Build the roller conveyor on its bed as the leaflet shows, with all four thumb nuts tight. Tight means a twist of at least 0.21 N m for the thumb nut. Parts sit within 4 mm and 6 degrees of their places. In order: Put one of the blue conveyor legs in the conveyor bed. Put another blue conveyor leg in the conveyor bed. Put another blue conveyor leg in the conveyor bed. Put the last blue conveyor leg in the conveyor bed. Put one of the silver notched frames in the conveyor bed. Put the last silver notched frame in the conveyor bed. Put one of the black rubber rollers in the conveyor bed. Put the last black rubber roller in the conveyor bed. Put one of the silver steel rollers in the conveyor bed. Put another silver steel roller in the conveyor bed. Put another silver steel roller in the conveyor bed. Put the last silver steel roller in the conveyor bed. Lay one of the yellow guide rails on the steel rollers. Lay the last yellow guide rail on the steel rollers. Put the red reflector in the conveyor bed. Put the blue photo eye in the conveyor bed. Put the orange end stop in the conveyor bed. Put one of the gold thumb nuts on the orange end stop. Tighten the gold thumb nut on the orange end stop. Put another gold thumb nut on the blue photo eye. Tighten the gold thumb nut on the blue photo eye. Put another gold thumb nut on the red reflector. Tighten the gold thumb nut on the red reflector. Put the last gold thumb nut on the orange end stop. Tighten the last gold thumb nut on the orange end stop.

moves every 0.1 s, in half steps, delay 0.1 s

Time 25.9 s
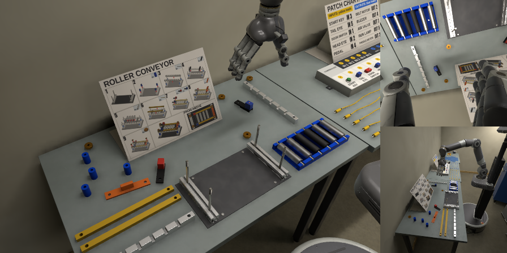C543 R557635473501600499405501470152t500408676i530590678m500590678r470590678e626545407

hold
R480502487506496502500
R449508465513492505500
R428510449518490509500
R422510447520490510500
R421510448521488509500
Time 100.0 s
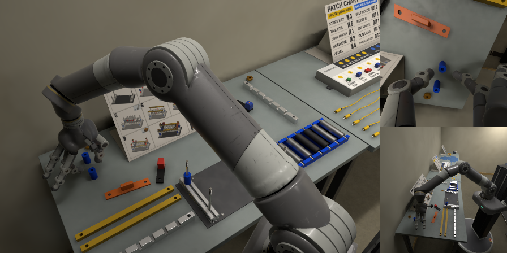C543 R415690414502600499426501433043t500465676i530622659m500532678r470624657e492577373

R502520501
R502520501
R502520501
R502520501
R502520501
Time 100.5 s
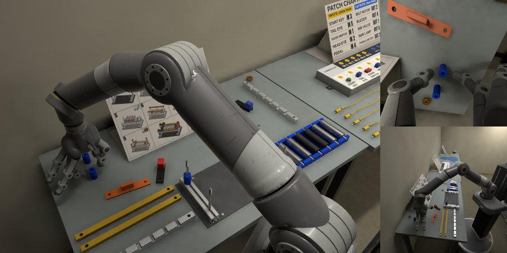C543 R415695414502600499425501433043t500465676i530622659m500532678r470624657e491579374

R501522498
R501522498
R498514499
hold
R500498500
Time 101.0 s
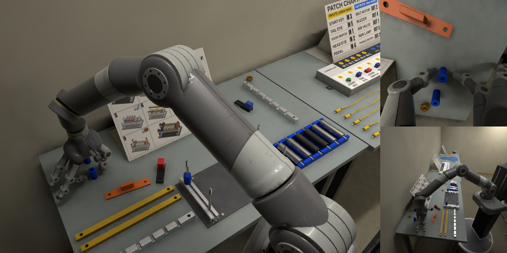C543 R415700414502600499426501433043t500465676i530622659m500532678r470624657e490581375

Rt500504500i500502498m500497501
Rt500505500m500496501
Rt500505500m500496500
Rt500505500i500503497m500494500
Rt500505500m500494500
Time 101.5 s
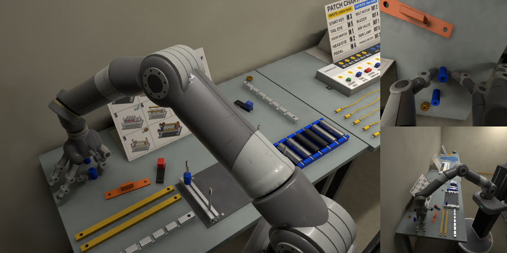C543 R415700414502600499426501433034t500471676i530621660m500527678r470624657e490581375

Rt500505500m500495500
Rt500505500m500494500
Rt500505500m500494500
Rt500505500m500494500
Rt500501500m500498499
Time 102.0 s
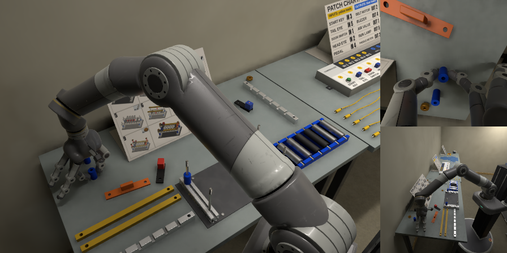C543 R415700414502600499426501433020t500477676i530621661m500520679r470624657e490581375

Rt500503498i500503497m500494497r500499501
Rt500506497i500499501m500489495r500493506
Rt500509497i500495504m500486495
Ri500493506r500492506
Ri500492506r500492506
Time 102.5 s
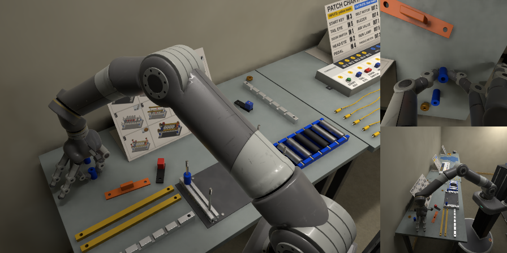C543 R415700414502600499426501433018t500478675i530616664m500518678r470617663e490581375

Ri500493505r500492506
Rr500492505
R500496500i500499501m500486495r500492505
R500480500r500492505
R501462498t500509497r500492505
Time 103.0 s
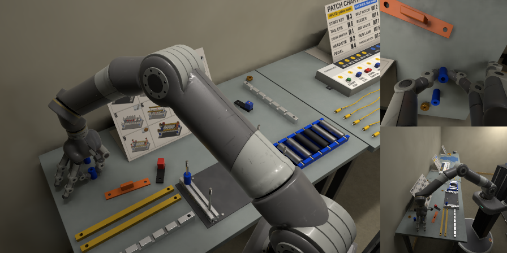C543 R415698414502600499426501433018t500478676i530607671m500518678r470605671e491580374

R504454498r500492504
R505454497
R507454495
R512454494501502498500r500497501
R535446494501504498500
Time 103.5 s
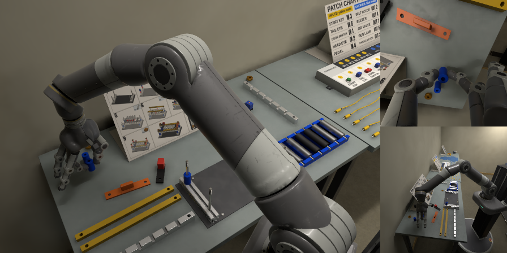C543 R417685413502600500425501434018t500478676i530608670m500518678r470597675e495572371

R561440494500506500500
R572438493500508500500
R570438491500508500500
R566440493498508499500
R571442494498508499500
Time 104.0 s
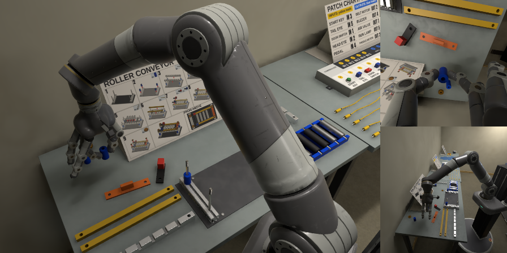C543 R435668411501600500421501439018t500478675i530608670m500518678r470595676e510555364

R576456494498508499500
R582472493500510497500
R582482493500510497500
R580480492498508499500
R580478492498508499500
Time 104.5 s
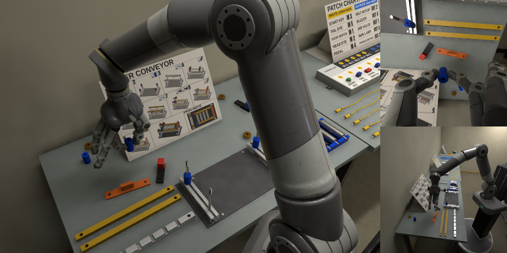C543 R457660409501600500416501446018t500478675i530608670m500518678r470595676e525544355

R582480493498510499500
R585488498498512499500
R592494506498514499500
R593498507498516499500
R593498507500514497500
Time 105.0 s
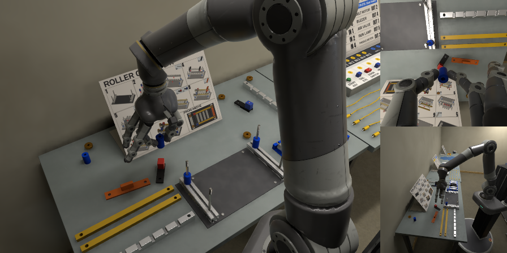C543 R481657409501600500410500456017t500478675i530608670m500518678r470595676e537538345

R593498504500514497500
R596500504498516499500
R598498505500514500500
R598496508500514500500
R598494508500514497500
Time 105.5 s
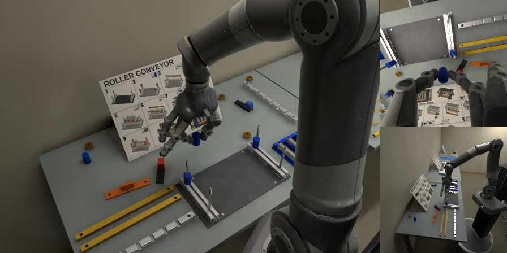C543 R508656411500600500405500469017t500478675i530608670m500518678r470595676e546535336

R598496508500516497500
R598496508498516499500
R596496507498514499500
R595496508501514498500
R595496508501514498500
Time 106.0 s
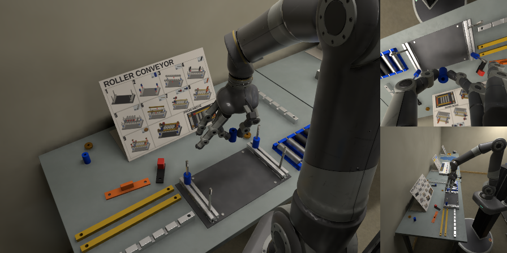C543 R535655413500600499401500483017t500478675i530608670m500518678r470595676e551534331

R596494507498514499500
R595496506498514499500
R576500506500510497500
R555504505500506497500
R543506503501504498500
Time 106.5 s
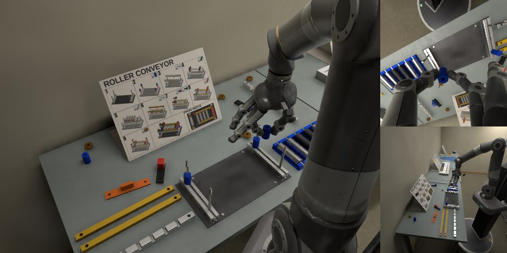C543 R557655415501600499400501493017t500478675i530608670m500518678r470595676e553534332

R542506502501504498500
R542504502
R542504505500504500500
R545506505
R542506502500502497500
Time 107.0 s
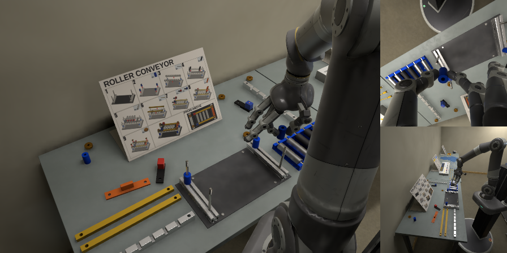C543 R569656416500600499400500497017t500478675i530608670m500518678r470595676e555534334

R524504501500502497500
hold
hold
hold
R498506499
R498514496
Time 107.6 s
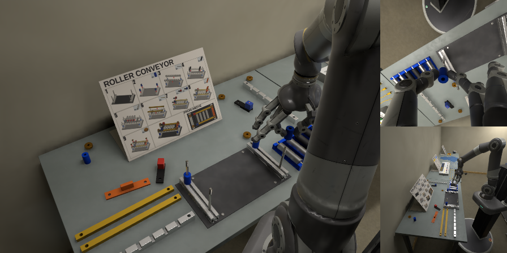C543 R573657416502600499400502498017t500478675i530608670m500518678r470595676e555534335

R499518494
R499518494502500501500
R498518496m500488496
R498518496
R500514497
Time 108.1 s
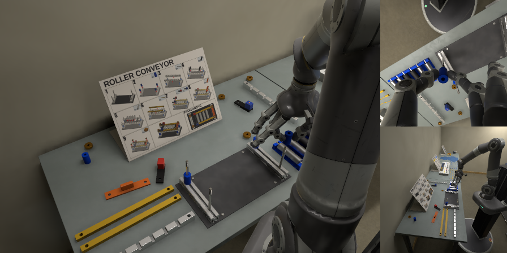C543 R572662415501600499400501498017t500478675i530608670m500518678r470595676e555535337

R501512498
R501510498
R500510500
R500506500
hold
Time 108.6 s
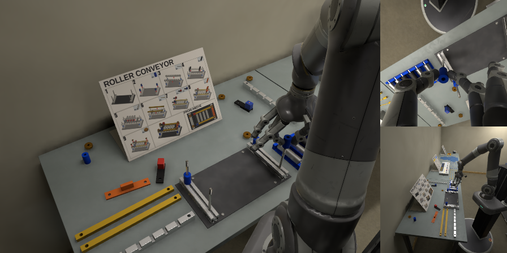C543 R572665414501600499400501498017t500478675i530608670m500519678r470595676e555535339

hold
R500502500
R500502503
R500504503
R500506500
R500508500
